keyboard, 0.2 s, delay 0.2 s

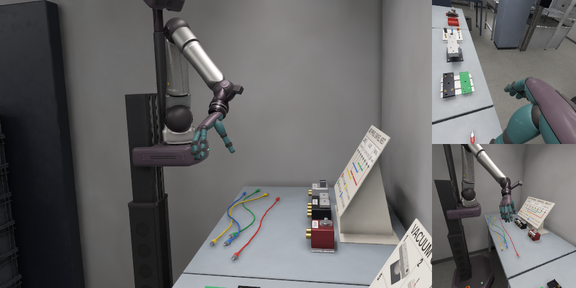R -7 185 1212, 23 92 -31, -81 0 -59, 96, tips 15 -12 123, 21 106 124, 4 106 125, -13 107 122, -28 104 102. Base. Camera 510, -1 13 99, 100 5 0

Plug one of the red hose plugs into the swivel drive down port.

> d1 f19 s1
